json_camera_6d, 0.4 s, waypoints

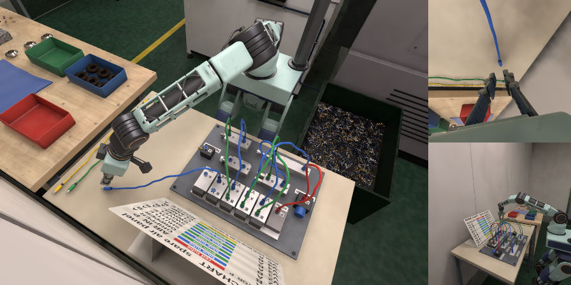R -338 107 766, -51 48 71, -4 82 -57, 22. Base. Camera 1651, 4 -57 -82
{"arm": {"position": [-0.338, 0.107, 0.766], "rotation": [0.858, 0.318, 0.403, -0.035, 0.819, -0.573], "gripper": 0.022}, "base": [0.000, 0.000, 0.000]}

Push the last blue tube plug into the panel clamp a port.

{"arm": {"position": [-0.356, 0.147, 0.811], "rotation": [0.855, 0.349, 0.384, -0.075, 0.815, -0.575], "gripper": 0.022}, "base": [0.000, 0.000, 0.000]}
